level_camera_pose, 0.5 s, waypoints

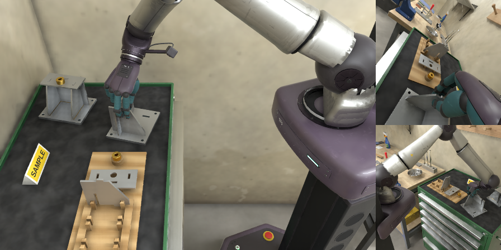R -168 632 716, -12 99 -10, -30 -13 -95, 1, tips 15 40 124, 24 56 126, 6 57 125, -10 43 56, -22 42 51. Base. Camera 720, 0 69 72, 100 0 0
R458658429488599490470487405001t500500500i500500500m500500500r500500500l500500500 B500500500

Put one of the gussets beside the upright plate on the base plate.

R458659429488599490470487405039t500480500i500518500m500516501r500498506l500498505
